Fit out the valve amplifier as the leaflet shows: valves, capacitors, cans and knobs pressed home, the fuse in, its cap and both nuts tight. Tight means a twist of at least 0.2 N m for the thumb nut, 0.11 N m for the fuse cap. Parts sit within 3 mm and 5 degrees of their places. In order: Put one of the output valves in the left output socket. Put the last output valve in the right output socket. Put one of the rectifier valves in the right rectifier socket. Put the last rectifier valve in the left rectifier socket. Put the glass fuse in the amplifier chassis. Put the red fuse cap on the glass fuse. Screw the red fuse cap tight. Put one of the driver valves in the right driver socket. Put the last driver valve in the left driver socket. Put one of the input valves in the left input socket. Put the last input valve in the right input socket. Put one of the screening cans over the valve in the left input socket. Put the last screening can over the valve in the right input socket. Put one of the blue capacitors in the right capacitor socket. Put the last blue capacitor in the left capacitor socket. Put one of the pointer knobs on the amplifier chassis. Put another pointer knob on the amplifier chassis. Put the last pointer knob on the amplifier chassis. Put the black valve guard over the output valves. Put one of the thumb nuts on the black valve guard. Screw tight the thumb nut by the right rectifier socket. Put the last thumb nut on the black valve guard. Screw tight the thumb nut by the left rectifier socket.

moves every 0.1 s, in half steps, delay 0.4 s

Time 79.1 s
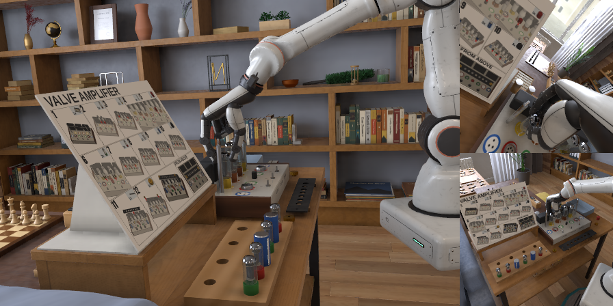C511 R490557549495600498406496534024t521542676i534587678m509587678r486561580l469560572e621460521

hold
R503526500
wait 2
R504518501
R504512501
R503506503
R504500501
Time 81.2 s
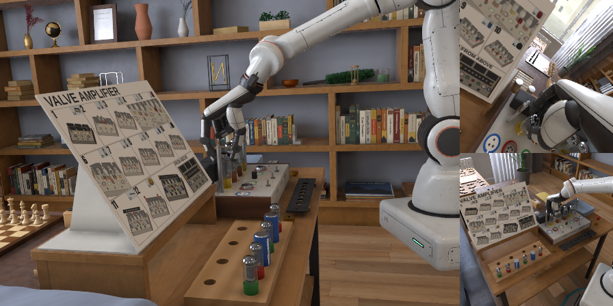C511 R490557549496600498406497534026t522541676i534588678m509588678r486561580l469560572e621460521

R503500500m500507500l500500504
Rt500498500r500497508l500498505
Rt500501500r500498506l501497508
Rt500502500
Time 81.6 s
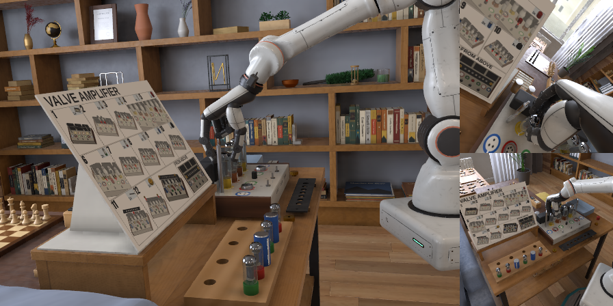C511 R490557549496600498406497534030t522538677i535590678m509590678r486561580l469560572e621460521

Rr500500503l501500502
R501500499r500500503l501500502
Rr500500503
Rr500500503
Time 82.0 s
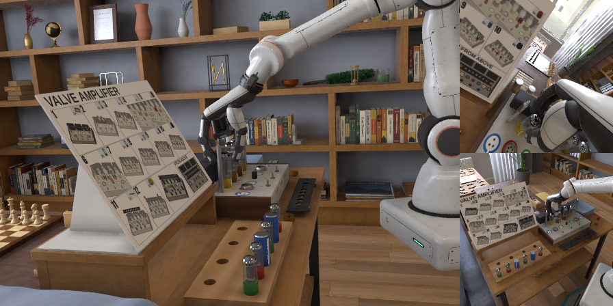C511 R490557549496600498406497534040t522535677i534596678m509597678r486558587l469557579e621460521

Rr500500503l500499502
hold
R501486499r500499502
R500466500
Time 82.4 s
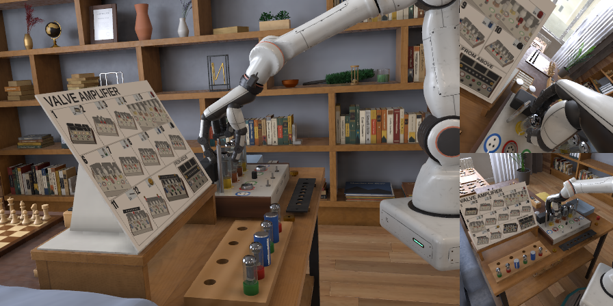C511 R490557548496600498406497534039t522537677i534596678m509597678r486558591l470556583e621460521

R503438500t499499500i500501500
R506416497
R516418479500498500500i500501500m500501500
R534448450500496500500t500499500
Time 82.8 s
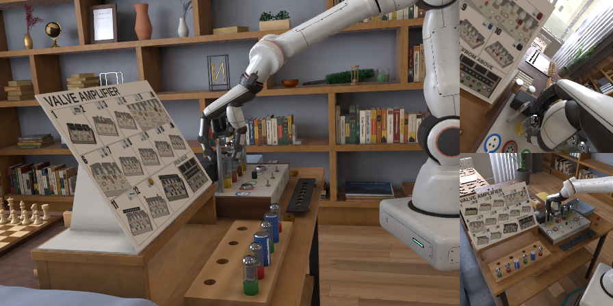C511 R490555548496600498406497534039t522537677i534596678m509597678r486557594l470555585e621460521

R549478428500494500500t500499500i500501500m500501500
R557498417499492499500t500499500
R558510415499492499500t500498500i500501500m500501500
R557518417499492499500i500501500
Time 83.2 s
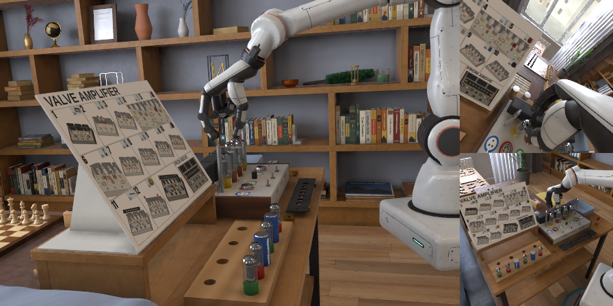C511 R492541546496600498406497534040t521536677i534597678m509597678r486557594l470555585e627459520

R551528420t500498500i500502500m500502500
R546542423498496496500
R540554426t500498500i500502500m500502500
R536564430
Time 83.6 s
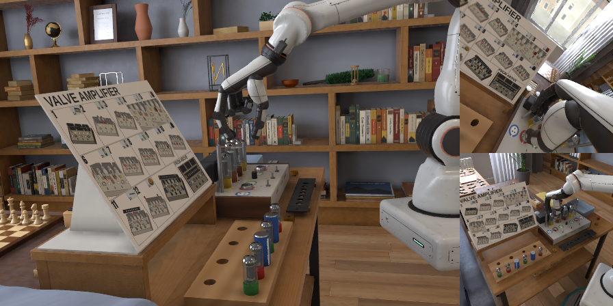C511 R505540527495600498404495528043t521534677i534598678m509598678r486557594l470555585e642460518

R531566436i500501500m500502500
R526560445497498500500i500501500
R521548457
R515536468
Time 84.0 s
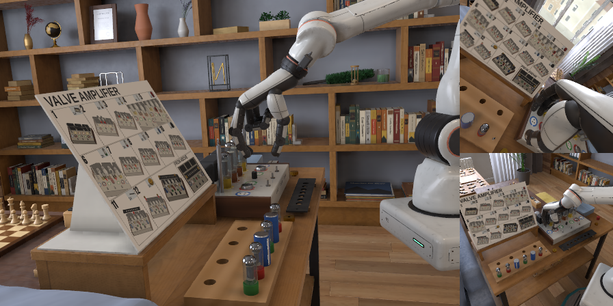C511 R514549510496600499404496526047t521532677i534601678m509600678r486557594l470555585e650462522

R509522481
R504510493
hold
hold
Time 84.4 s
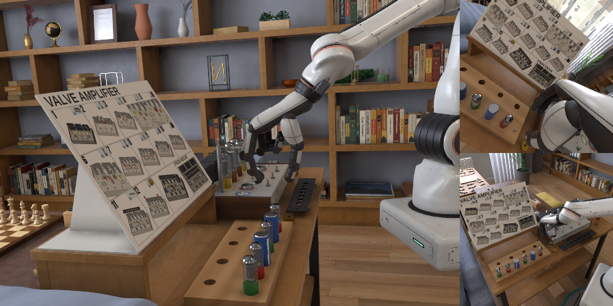C511 R520561499495600498403496526049t521532677i534602678m509602678r486557594l470555585e649462525

hold
Rt501498500i500502500m500499499
Rt500488502i498514503m499487492
Rt500474503i495525503m498465467
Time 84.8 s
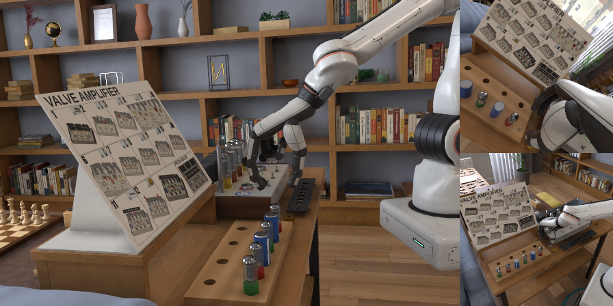C511 R520563497496600498403496525049t521532677i534602678m509602678r486557594l470555585e648462525

Rt500461499i492533499m499465447
Rt501470497i491527496m499480447
Rt500479496i497520496m501495465
Rt500491498i496510497m501497488
Rm501499493
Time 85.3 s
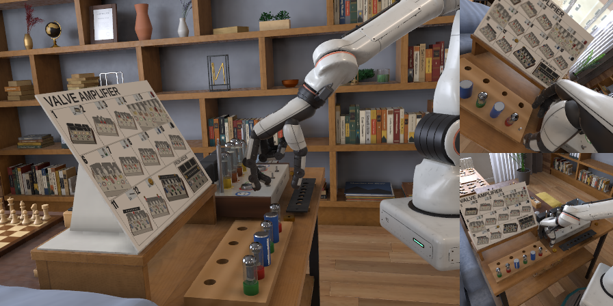C511 R520563497496600497403497525057t521524678i533612681m508592672r486557594l470555585e648462525

hold
hold
hold
hold
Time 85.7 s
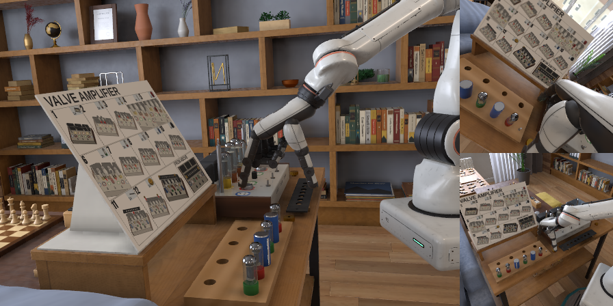C511 R520563497496600497403497525098t521486676i525647677m508563610r486557594l470555585e648462525

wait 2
Rt500503501i500497501
Rt500502501i500490502
R500504500t500507501
R500506500t500506501i500491501
R501504501t500510500i500494500
R501502501t500512500i500493500
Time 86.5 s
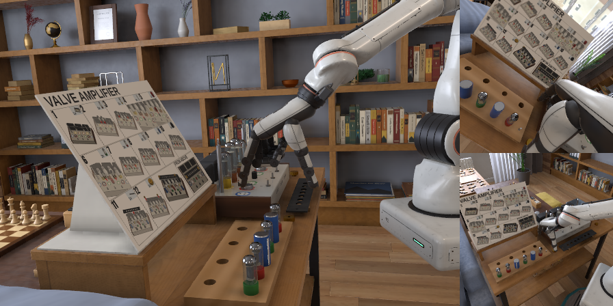C511 R520563497496600497403497525098t521485675i522648676m509562606r486557594l470555585e648462525

R499504501t500511500i500490500
R499504501t500511500i500488500
R501504501t500512500i500488500
R501504501t500511500i500489500
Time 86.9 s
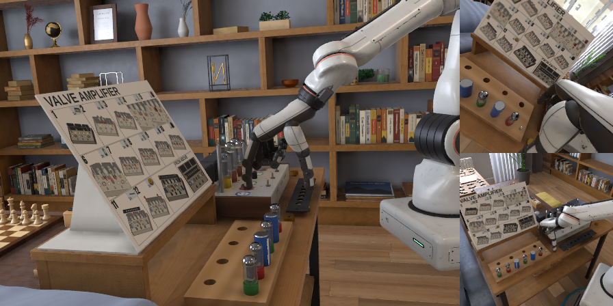C511 R520564497496600497403497525080t521497677i522634678m509562606r486557594l470555585e647462525

R500504500t500510500i500488500
R500506500t500510500i500489500
R501508501t500510500i500488500
R501510501t500509500i500494500
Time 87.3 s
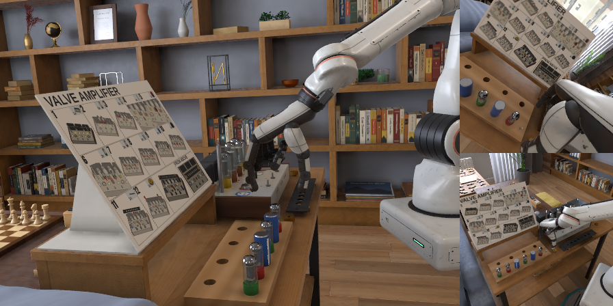C511 R520566498496600497403497525057t521512677i522619678m509562606r486557594l470555585e647461525

R501512501t500510500i500492500
R500518500t500510500i499493500
R500524500t500511500i500488500
R500528503t500511500i500493500
